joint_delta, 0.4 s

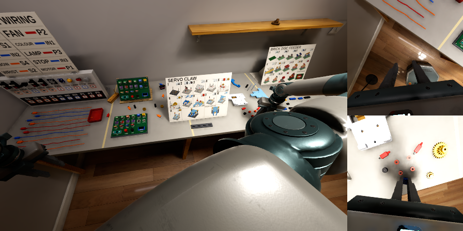R joints 63 107 -111 89 103 -43 -153, 183 -790 28, 0 0 -100, -79 -62 0, 14. L joints 98 61 -119 118 -97 69 73, 505 353 127, 0 0 -100, 27 -96 0, 50. Torso joints 780. Base. Head -33 54. Camera 115 -42 696, 49 -32 -81, -55 -84 0

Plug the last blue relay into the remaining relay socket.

R490556622621424396677486 L500500500499501500499500 B500500500
